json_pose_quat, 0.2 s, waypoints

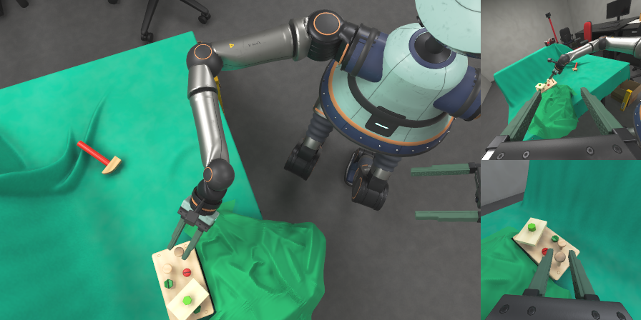R 653 -332 184, 78 -12 -62, -14 -99 2, 31. L 365 68 419, 36 -87 -34, -93 -29 -24, 80. Camera 646 -168 1137, -26 -13 -96, -43 90 0
{"right": {"position": [0.653, -0.332, 0.184], "rotation": [0.041, 0.898, -0.058, 0.435], "gripper": 0.031}, "left": {"position": [0.365, 0.068, 0.419], "rotation": [0.255, 0.616, -0.538, 0.516], "gripper": 0.080}}

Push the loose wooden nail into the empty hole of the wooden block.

{"right": {"position": [0.654, -0.333, 0.190], "rotation": [0.035, 0.914, -0.060, 0.400], "gripper": 0.024}}
